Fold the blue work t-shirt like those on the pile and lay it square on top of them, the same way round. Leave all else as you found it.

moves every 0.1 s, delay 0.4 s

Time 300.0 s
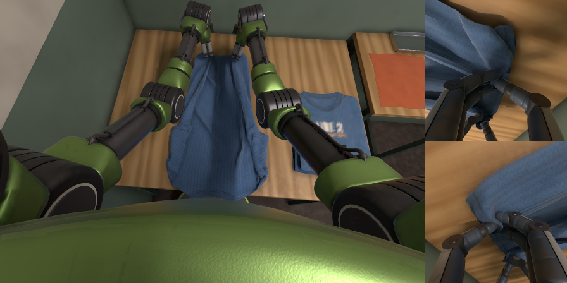C570 R528669415482598499472494404000t500495641i512507643m488507644e545616312 L494669417518598496488506599000t500505641i512494643m488493644e464617318

R518488494501500503500 L479489497501500497500
R520490493502501504500 L478490497502499496500
R523490494502501505500 L476490498501499495500
R525491493502500506500 L475491498501500494500
R527492494502500506500 L473491499501500493500
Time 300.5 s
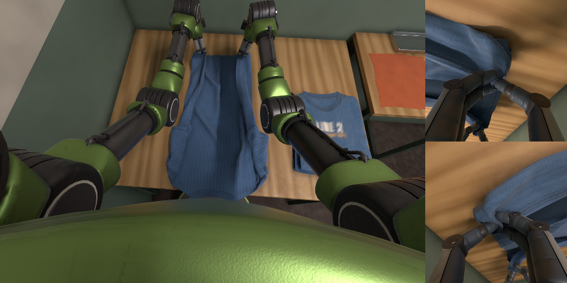C570 R535663413479598502472496404000t500495641i512507643m488507644e549620309 L487664417521598498488505599000t500505641i512494643m488494644e460620316

R527493494502500507500 L473493499501500493500
R526495494502501507500 L473496499501499493500
R526498495502501507500 L473498500501499493500
R525500496502501506500 L475500500501499494500
R524502496502500506500 L476501500501500494500
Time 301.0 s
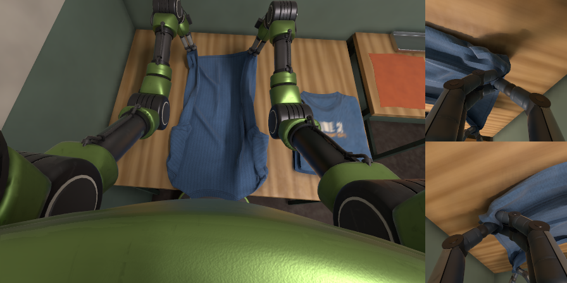C570 R546660411470595505472496404000t500495641i512507643m488507644e556624306 L475660417530595500488504599000t500505641i512494643m488494644e452623314

R523504497502500506500 L478503500501500494500
R522505497502501505500 L478505500501499494500
R520507497502501505500 L480506499501499495500
R518508497501501505500 L481507498501499495500
R516508498501500504500 L483507498501500496500
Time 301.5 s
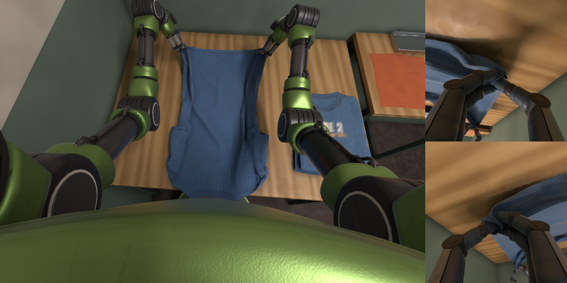C570 R557660409461592508471496404000t500495641i512507643m488507644e564626303 L464660417540592502487504599000t500505641i512494643m488494644e445625313

R514506498501500503500 L486507499501500496500
R509504498501500502500 L490504499
Rm500484493 L495501499
Ri500489495
hold
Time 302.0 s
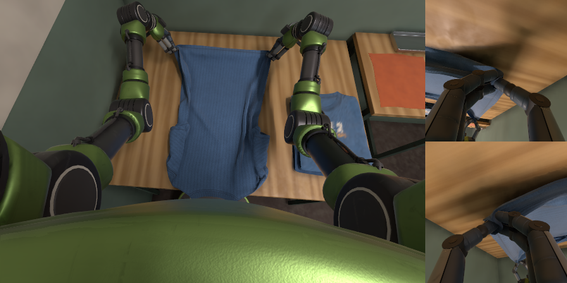C570 R565664409455588510471496404000t500495641i512507643m488508644e568627302 L456664417546588503487504599000t500505641i512494643m488494644e440626312

Rt500516491
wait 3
R501501499 L500502500
R500504500500500499500 L501505500500500501500
R500507500 L502507500
R498508500499500499500 L502507500499500502500
R498507500499500499500 L503506500
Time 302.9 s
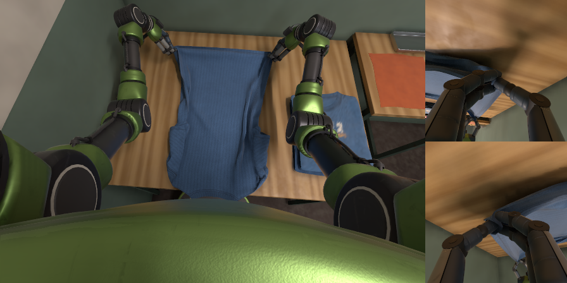C570 R566665409454588511471496404000t500495641i512507643m488507645e569627302 L455664417547588503486503599000t500505641i512494643m488494644e439626312

R497505501499500498500 L503505500500500502500
R496503501 L504504500500500502500
R494501501500500498500 L505502500500501502500
R492497501499500497500 L508497500499501503500
R489493501499499496500 L511493499500500504500
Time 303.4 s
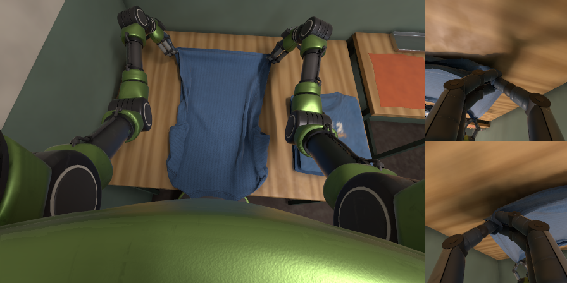C570 R565668409455589510471496404000t500495641i512507643m488507645e568627302 L456668418545589502487504599000t500505641i512494643m488494644e440625313

R485488501499499495500 L516488499500500505500
R481485501499499495500 L520486498500500505500
R478485501498500495500 L522486498499500505500
R477486502498500495500 L523488498499501505500
R477490502498500495500 L523490499499501505500
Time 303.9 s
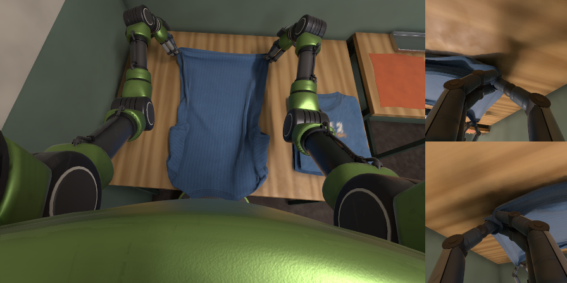C570 R561667410460591508471496404000t500495641i512507643m488507645e565626303 L460667418541591502487504599000t500505641i512494643m488494644e443625313

R477491503498499495500 L523491499499501505500i500513494
R476493502498499495500 L524493498498501506500
R476495501498499495500 L525495497498501506500
R475498500498499495500 L526497497498500505500
R475500501498499495500 L525500497499500505500
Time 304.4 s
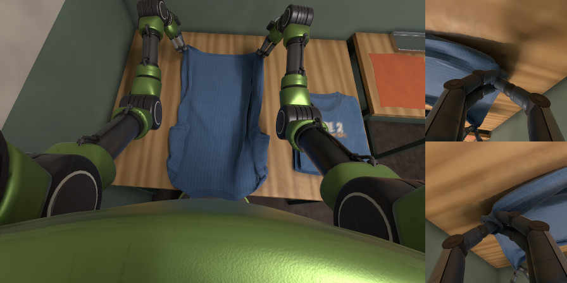C570 R551662412467594505472495404000t500495641i512507643m488507645e559624306 L470662418533594500488504599000t500505640i512494643m488494644e449623315

R475504501498500495500 L524504498499500504500
R475507502497500496500 L523507497498501504500
R477509502498500496500 L521508498498501504500
R479509502498499497500 L521508498499501504500
R482510501498499497500 L519509498499500503500
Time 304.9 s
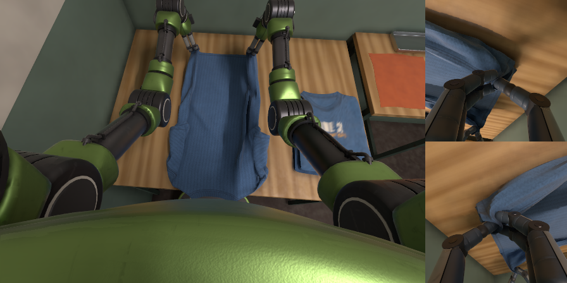C570 R540661413475597501472494404000t500495641i512507643m488507645e553621309 L482662417525597497488506599000t500505640i512494643m488494644e456621316

R484510500 L517510497499500503500
R486510500499500498500 L514511498499500502500
R488511499499500498500 L512511498499500502500
R490510500 L510511499
R491510500499500499500 L509511499499501501500
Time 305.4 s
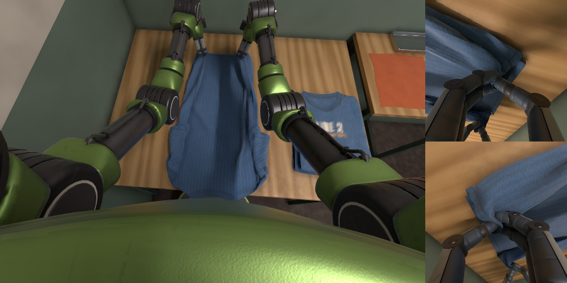C570 R531666414479598497473492404000t500495641i512507643m488507645e547617312 L490666417520598494488508599000t500505640i512494643m488494644e462618318

R492510500499500499500 L507510498499501501500
R494509499499500499500 L506509498
R497506499 L503505498500500501500
hold
hold
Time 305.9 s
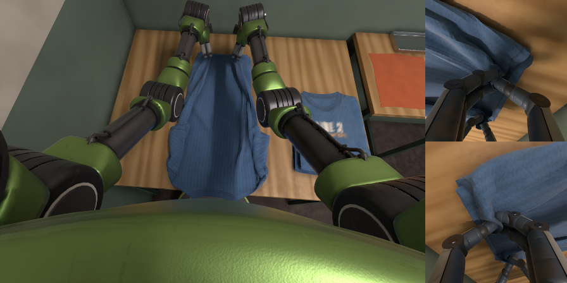C570 R526671414482598495473490404000t500495641i512507643m488507645e544614314 L495672416517598492489510599000t500505640i512494643m488494644e465615319

hold
R500499498
hold
R501499499499500500500 L499500500499500500500
R503500501 L498500502
R504500503498499500500 L497500503498500500500
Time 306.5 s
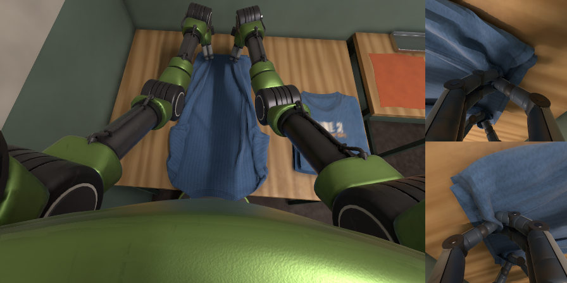C570 R525673414482598495473490404000t500495641i512507643m488507645e544614314 L496673416517598492489510599000t500505640i512494643m488494644e466615319

R504501503498499500500 L497501503498500500500
R504500503498500500500 L497500504498500500500
R503500502 L497500503
R502500501499500500500
L499499499
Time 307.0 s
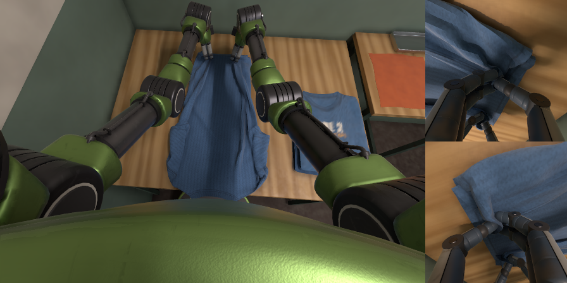C570 R526674415482598493473488404000t500495641i512507643m488507645e544610317 L495674417517598490489512599000t500505640i512494643m488494644e466612322

hold
hold
hold
hold
hold
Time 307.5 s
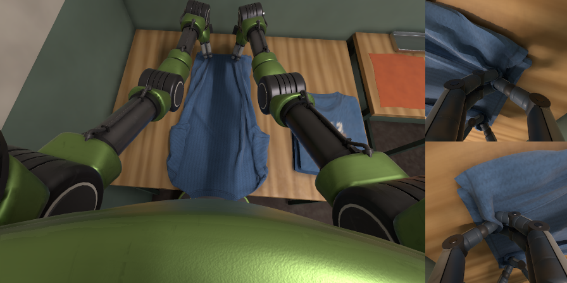C570 R527674416482598491473486405000t500495641i512507643m488507645e544607319 L494674419516598489489513599000t500505640i512494643m488494644e465609323

L500499498
hold
hold
Rt500512494i500492497m500488495 Lt500490495i500510496m500509496
Rt500494501i500508501m500505500 Lt500507502i500493501m500493501
Rt500473504i500526503m500524502 Lt500527505i500477503m500475503
Rt500470504i500526503m500529502 Lt500534505i500468503m500470503
Rt500471503i500525502m500527502 Lt500529503i500473502m500474502
Rt500485500m500515500 Lt500515500
Rt500493500 Lt500505500
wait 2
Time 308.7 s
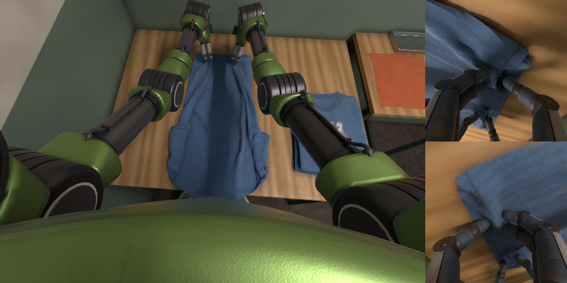C570 R527674416482598491473486405041t500470645i512528646m488529647e544607319 L495674419516598489489513599043t500531646i512471647m488471647e465610323

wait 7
R500497498 L500498498
R501495498 L500495498
R501493498501500500500 L500493499
R501491499 L499491499
R501490499501500499500 L499490500501500501500
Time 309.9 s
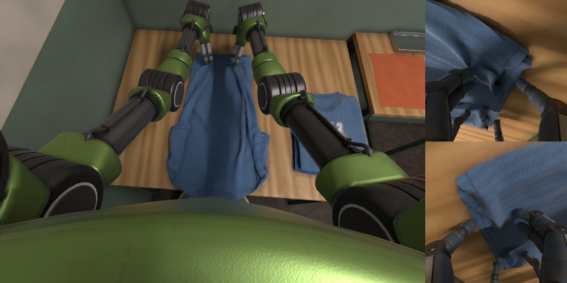C570 R527674416482598491473486405062t500460645i512539647m488539647e544607319 L495674419516598489489513599062t500540646i512461647m488461647e465610323

R501489500 L498490500
R502490499501500499500 L498489499501500501500
R503489499 L497488499
R504488498502500499500 L496489499502500501500
R504487498 L496488499
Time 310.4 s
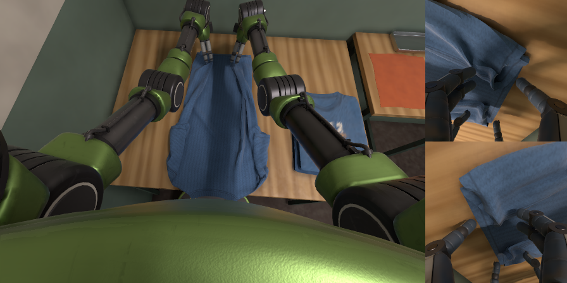C570 R527671417483598492473488404062t500460645i512539647m488539647e544608318 L494671419516598490489512599062t500540646i512461647m488461647e466610323

R504487497502501499500 L495488497502499501500
R505487494502502499500 L495486495502499501500
R506487490502502498500 L493487489502498501500
R507486483502502498500 L491486484503498502500
R508485476502502497500 L489486477503497502500
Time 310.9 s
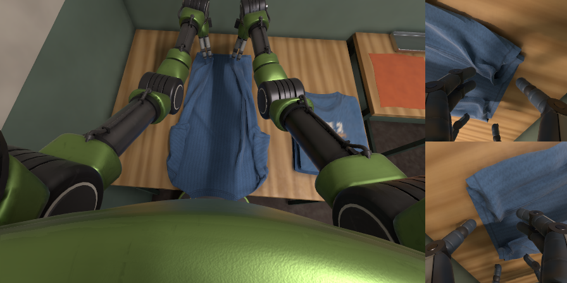C570 R529666417484599495473490404062t500460645i512539647m488539647e545610316 L493666419515599492488510599062t500540646i512461647m488461647e465612322

R509486471502503497500 L487486472503497502500
R509489467502503498500 L486489468502498502500
R508493465502503498500 L486492467502498502500
R507497464502503497500 L487495466503497502500
R506499462503503497500 L487497464504497502500
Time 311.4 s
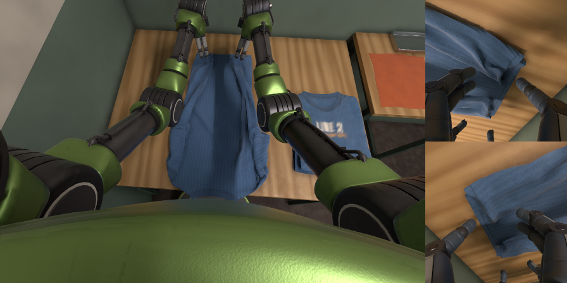C570 R532660409487599499469495405062t500460645i512539647m488539647e546621308 L488660412512599497484505599062t500540646i512461647m488461647e463622314

R507500459504503497500 L487499462504497503500
R507499456504503497500 L487500459504497502500
R506499455504503497500 L488500456504496502500
R505499453504503498500 L489500454504496502500
R504500454503503498500 L489500455504497502500
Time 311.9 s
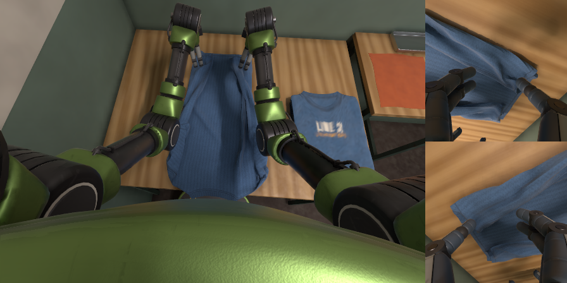C570 R536658393491600505464501407062t500460645i512539647m488539647e547634294 L482658396509600503480498598062t500540646i512461647m488461647e460635299

R504501456503503498500 L489500456503498502500
R503501459502503498500 L490500459503498502500
R503501462502502498500 L491500463503498501500
R502500471502502498500 L493500472502498501500
R502500483501501499500 L496500484
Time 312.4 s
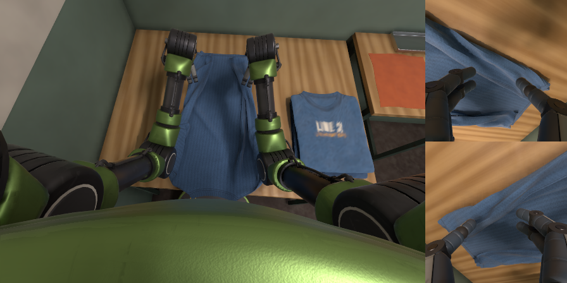C570 R538658373495599512460509409062t500460645i512539647m488539647e549644275 L477658377506599511475491596062t500540646i512461647m488461647e456645281

hold
R500500499 L500500499
hold
hold
hold
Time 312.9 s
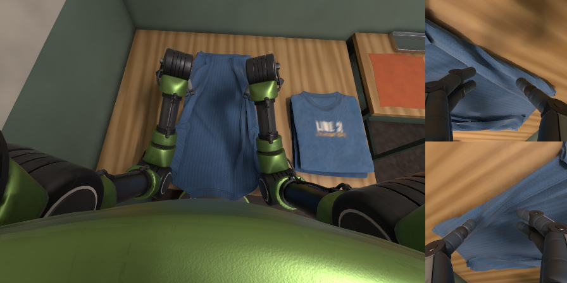C570 R539658362498599515458512410062t500460645i512539647m488539647e550648265 L474658367504599514473487595062t500540646i512461647m488461647e453648271

hold
R500497499e500497501 L500497499e500497501
R500492500e500492501 L500493499e500492501
R500486500e500486501 L500487499e500486501
R500481499e500481501 L500481499e500481501
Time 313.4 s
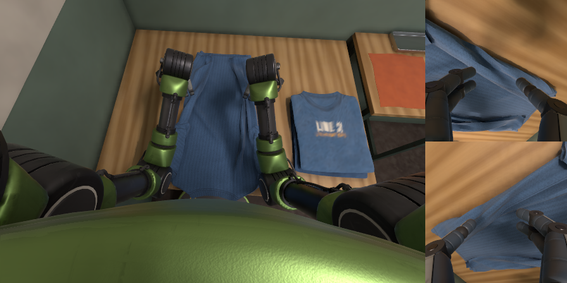C570 R539658362498599514458512410062t500460645i512539647m488539647e550648265 L474658367504599514473488596062t500540646i512461647m488461647e453648271

R500476498e500478501 L500476499e500477502
R500472499e500475502 L500471499e501475503
R500469499e499474504 L500468499e501474504
R500471499e499474503 L500471499e501474503
R500474499e500475502 L500474499e500475502
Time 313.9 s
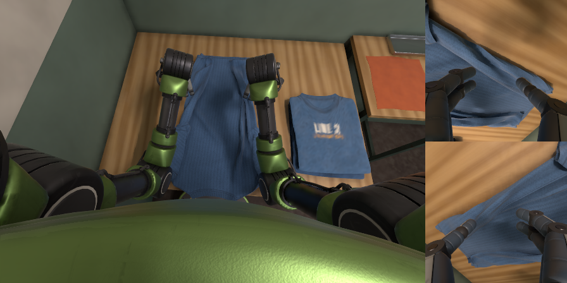C570 R539658362498599514458512410062t500460645i512539647m488539647e550648265 L474658366504599514473488596062t500540646i512461647m488461647e453648271

R500475499e500475501 L500475499e500475501
R500474499e500475501 L500475499e500475501
R500475499e500475501 L500475499e500475501
R500475499e500475501 L500475499e500475501
R500476499e500475500 L500476499e500475501
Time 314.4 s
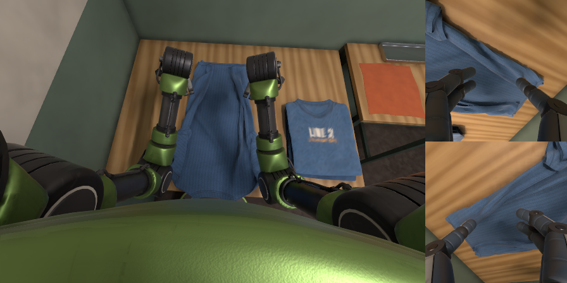C570 R539657362498599514458512410062t500460645i512539647m488539647e550648266 L474656366504599514473488596062t500540646i512461647m488461647e453648272

R500475499e500475501 L500475499e500475501
R500476499e500475500 L500476499e500475501
R500475499e500475501 L500474499e500475501
R500474499e500475501 L500474499e500475501
R500474498e500475501 L500474499e500475502
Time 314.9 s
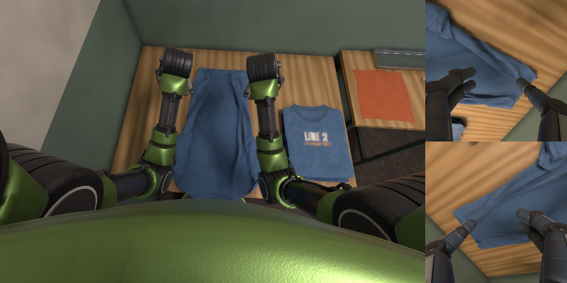C570 R539657362498599514458512410062t500460645i512539647m488539647e550648266 L474656366504599514473488596062t500540646i512461647m488461647e453648272

R500475499e500475500 L500476499e500475501
R500475499e500475501 L500475499e500475501
R500476499e500475501 L500475499e500475501
R500475499e500475501 L500475499e500475501
R500475499e500475501 L500475499e500475501
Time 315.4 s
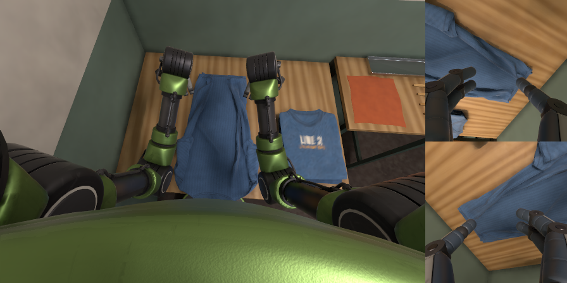C570 R539657362498599514458512410062t500460645i512539647m488539647e550648266 L474656367504599514473488596062t500540646i512461647m488461647e453648272

R500474499e500475501 L500475499e500475501
R500475499e500475501 L500475498e500475501
R500478498e500476499 L500478498e500476499
R500482498e501477498 L500482499e499477498
R500488498e500484498 L500488499e499484499
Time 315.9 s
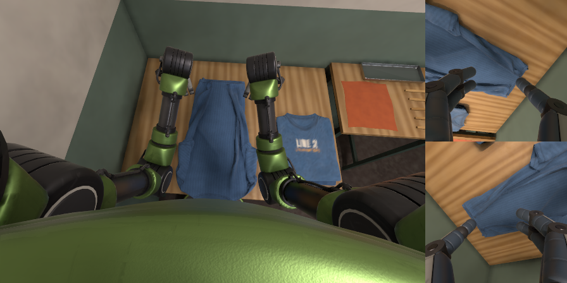C570 R539657362498599514458512410062t500460645i512539647m488539647e550648266 L474656367504599514473488596062t500540646i512461647m488461647e453648272

hold
hold
hold
R501506494499501500500t500504500i500496500m500496500 L499506494499499500500t500496500i500504500m500504500
R503515487498502500500t500505500i500495500m500490500 L498515489498498500500t500495500i500505500m500505500
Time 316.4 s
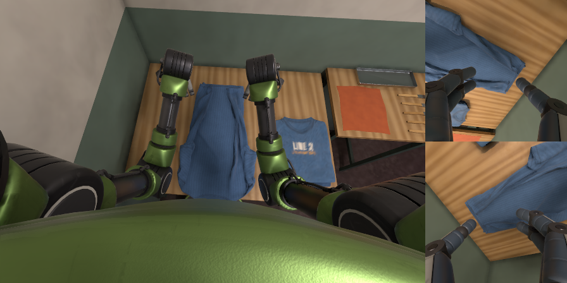C570 R539659362498599514458512410062t500460645i512539647m488539647e550648265 L474658367504599514473488596062t500540646i512461647m488461647e453648271

R503523481497502500500t500505500i500495500m500494500 L497524483497497501500t500495500i500505500m500505500
R503527477497503500500t500505500i500495500m500495500 L497527480497497501500t500495500i500505500m500505500
R504529476497503499500t500505500i500495500m500496500 L496530478497497501500t500495500i500505500m500505500
R505532475496504499500t500501500i500499500m500499500 L496533477497496501500t500498500i500501500m500501500
R506534474496504499500t500507499i500495499m500494499 L496535476496496501500t500493498i500505499m500506499
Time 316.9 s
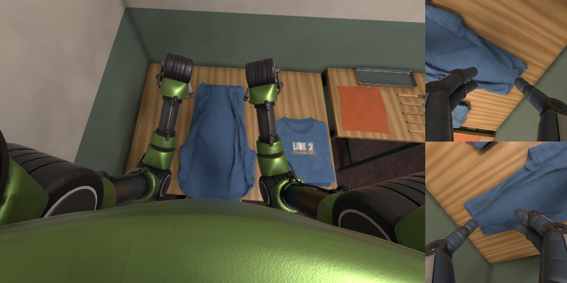C570 R540663358498599512456510411053t500464645i512535647m488533647e551649260 L473663363504599512471490595054t500536646i512465647m488465647e452649267

R506537473495504500500t500502500i500497500m500498500 L497536475495495501500t500498500i500503500m500503500
R504538472495504500500t500507499i500495499m500495499 L497537475495495501500t500494499i500505499m500505499
R503537473495505500500t500499500i500500501m500501500 L497537475495495501500t500501500i500501500m500501500
R503536473495505499500 L495537475495495501500t500501500m500499500
R504536474495505499500 L495536476495495501500
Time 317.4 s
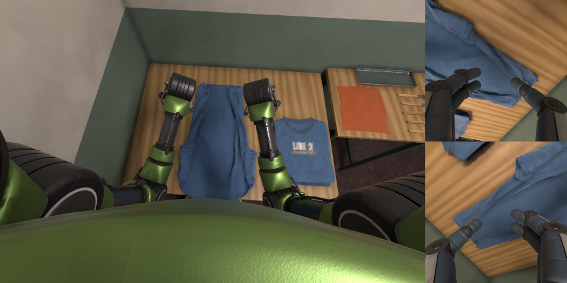C570 R542678347499600506451505413041t500471645i512529646m488528646e554651249 L471678353502600506465495594041t500529645i512471646m488471647e449651257

R504535474494504500500 L495535477494496501500m500499500
R503534475494504500500 L495533479494496501500
R503531477494504500500 L495531480494496501500
R503530479494504500500 L496530480495496501500
R503527481495504500500 L496528481495496501500
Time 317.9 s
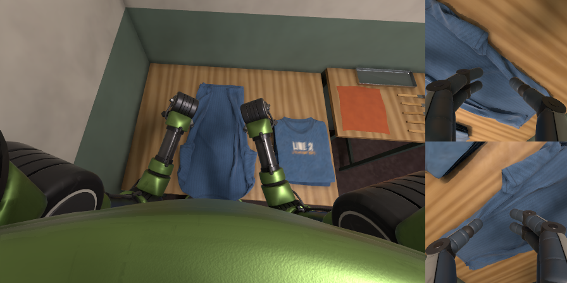C570 R544696335500600498445498417042t500470645i512529647m488529646e556651239 L469696343500600497458502591041t500529645i512472646m488471646e446651248

R503525482495504500500 L496526482495496501500
R502522483495504500500 L496523485495497500500
R502520484496503500500 L496521487496497500500
R502518487496503500500 L497518489496497500500
R502516490497502500500 L498515491497498501500
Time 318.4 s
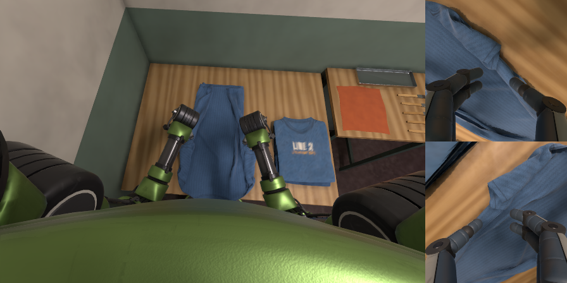C570 R545709326500599489440491421042t500470645i512529647m488529646e557651235 L467709334499599489452509587041t500529645i512472646m488471646e444651245

R501510494 L499508494
hold
hold
hold
hold
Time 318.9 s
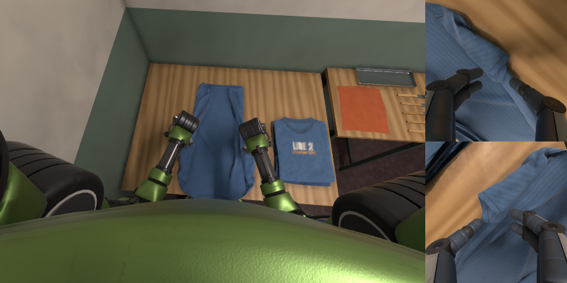C570 R546717321499599483436486424042t500470645i512529647m488529646e558651234 L466717329499599483449514585041t500529645i512472646m488471646e444651244

hold
L500500500
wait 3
R499502499499498501500 L500503499499502499500
R499505498498495502500 L500506498498505499500
R500508498497492502500 L501508498497508498500
R500510497497490503500 L501509497496510498500
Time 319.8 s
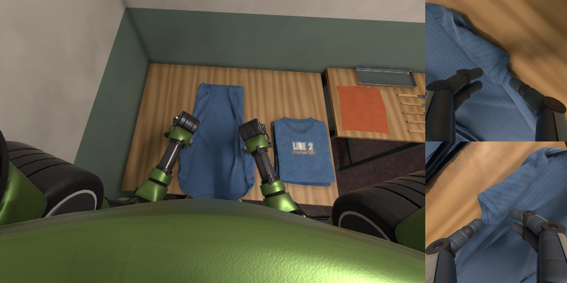C570 R546718321499599483436486424042t500470645i512529647m488529646e558651234 L466718329498599483449514585041t500529645i512472646m488471646e444651244

R500511497497489503500 L502510497496511497500
R500511496496488503500 L502511496496512497500
R499512496496488503500 L503511496496512497500
R499511496496488504500 L503511496496512497500
R499512497496488504500 L503511496496512497500
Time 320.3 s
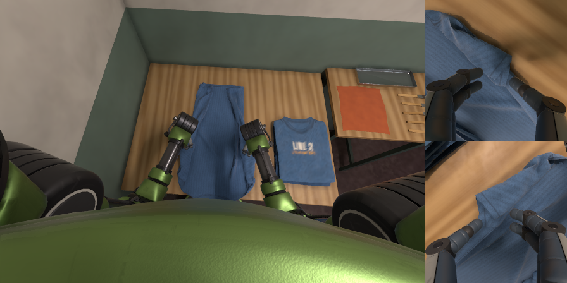C570 R546721320498598478447481418042t500470645i512529647m488529646e557651234 L467721329499598478460520590041t500529645i512472646m488471646e444651245

R499511497497489503500 L503510496496511497500
R500509497497490503500 L502508497496510498500
R500508498498492502500 L502507497497508498500
R500508498 L501508497
R499509498 L500509498
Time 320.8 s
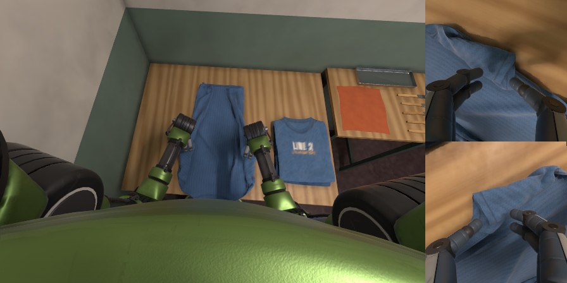C570 R546727318497596471464472411042t500470645i512529647m488529646e557651235 L468727327498596472479527594041t500529645i512472646m488471646e445651246

R499507499500499501500 L499508499
R500506499 L500507499
R500503500500500500500
hold
hold
